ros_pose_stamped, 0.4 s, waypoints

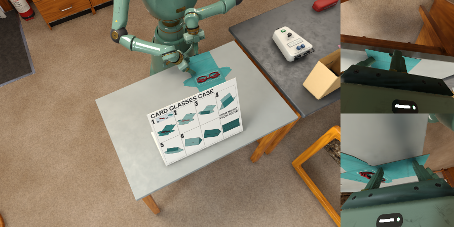R 433 -89 17, 7 58 -81, -99 13 0, 79. L 348 -5 16, 37 -5 -93, 12 99 0, 0. Base. Camera 1249 -551 1201, -45 17 -88, 45 89 -6
right_pose: {position: {x: 0.4327, y: -0.0894, z: 0.0167}, orientation: {x: -0.630, y: 0.714, z: 0.202, w: 0.230}}
right_gripper: {position: 0.0793}
left_pose: {position: {x: 0.3481, y: -0.0052, z: 0.0160}, orientation: {x: 0.061, y: 0.980, z: -0.011, w: 0.191}}
left_gripper: {position: 0.0000}
base: {forward: 0.0000, left: 0.0000, turn_left: 0.000}

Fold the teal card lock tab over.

right_pose: {position: {x: 0.4320, y: -0.0897, z: 0.0124}, orientation: {x: -0.631, y: 0.714, z: 0.200, w: 0.227}}
left_pose: {position: {x: 0.3452, y: -0.0016, z: 0.0176}, orientation: {x: 0.061, y: 0.980, z: -0.011, w: 0.191}}
base: {forward: 0.0000, left: 0.0001, turn_left: 0.000}
